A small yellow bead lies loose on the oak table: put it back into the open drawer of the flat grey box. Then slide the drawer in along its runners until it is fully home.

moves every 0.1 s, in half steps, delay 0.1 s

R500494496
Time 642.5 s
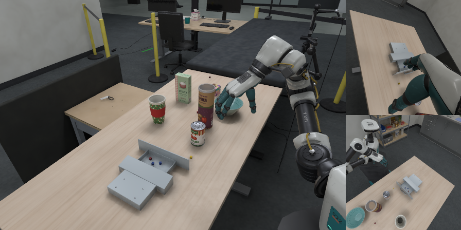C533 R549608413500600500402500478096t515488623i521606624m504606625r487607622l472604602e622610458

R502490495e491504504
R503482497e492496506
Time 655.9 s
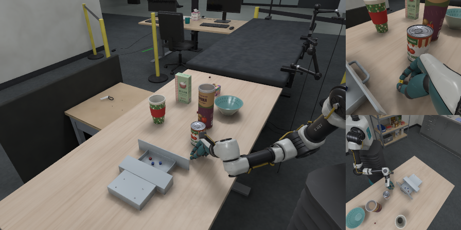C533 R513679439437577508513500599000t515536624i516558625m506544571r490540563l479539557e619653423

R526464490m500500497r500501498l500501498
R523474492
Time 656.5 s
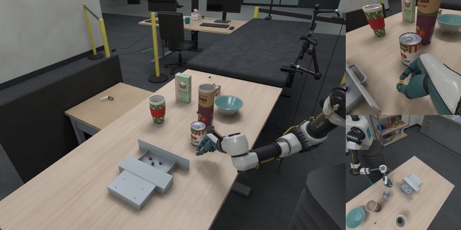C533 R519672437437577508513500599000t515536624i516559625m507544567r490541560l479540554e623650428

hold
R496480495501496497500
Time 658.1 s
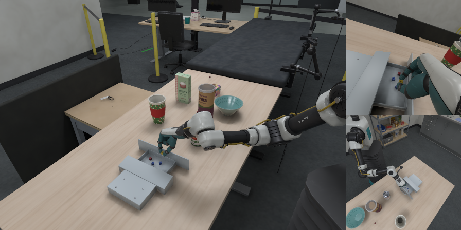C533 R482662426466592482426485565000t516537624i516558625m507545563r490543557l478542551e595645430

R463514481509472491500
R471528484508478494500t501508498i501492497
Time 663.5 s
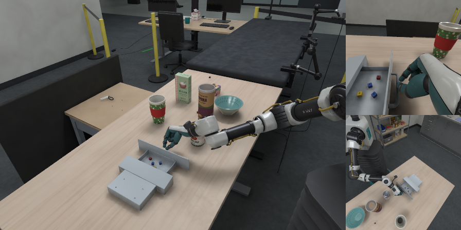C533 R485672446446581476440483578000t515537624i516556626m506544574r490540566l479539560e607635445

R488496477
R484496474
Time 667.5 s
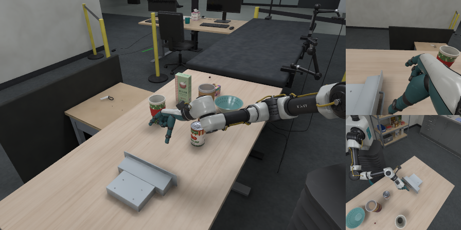C533 R479644437446581476440483578072t515488623i515605623m506544574r490540566l479539560e597628448

hold
hold
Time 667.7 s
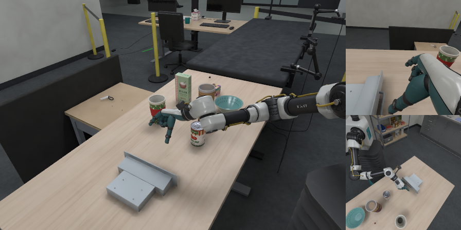C533 R479644437446581476440483578072t515488623i515605623m506544574r490540566l479539560e597628448

hold
hold
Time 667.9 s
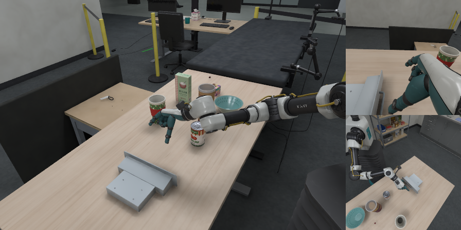C533 R479644437446581476440483578072t515488623i515605623m506544574r490540566l479539560e597628448

hold
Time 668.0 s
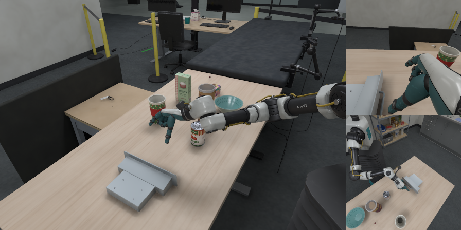C533 R479644437446581476440483578072t515488623i515605623m506544574r490540566l479539560e597628448

hold
hold
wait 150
done
